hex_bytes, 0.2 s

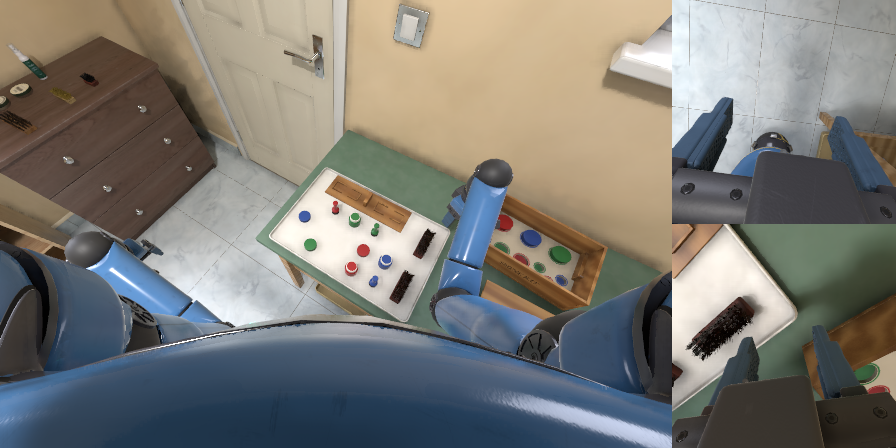R 368 703 383, 3 100 4, 87 -5 49, 54. L -545 699 228, -24 96 17, 57 0 82, 94. Base. Camera 817, 0 89 46, 100 0 0

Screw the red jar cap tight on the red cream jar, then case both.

92058F82A7F383853A6D5800800800800800800000800800800
